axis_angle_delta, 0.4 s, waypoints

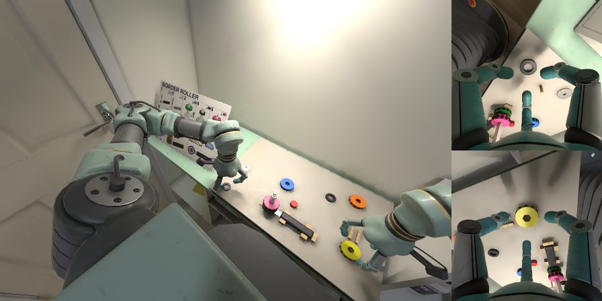R 441 -127 910, 0 0 -100, -72 69 0, 67, tips 0 -41 146, 36 21 146, -36 21 147. L 347 300 894, 0 0 -100, 33 94 0, 47, tips 0 32 133, 28 -15 133, -27 -16 133. Base. Camera 84 57 1441, 50 48 -72, 69 -73 0

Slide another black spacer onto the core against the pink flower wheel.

right position: 0.1 0.3 -4.3; rotation: -0.02 0.06 -1.00 4.0; gripper: 6.8; thumb: 0.0 0.0 0.0; index: 0.0 0.0 0.0; middle: 0.0 0.0 0.0
left position: 0.2 0.4 -4.5; rotation: -0.02 0.01 -1.00 8.0; gripper: 4.8; thumb: 0.0 0.0 0.1; index: 0.0 0.0 0.0; middle: 0.0 -0.1 0.0
base: 0.0 0.0 0.0
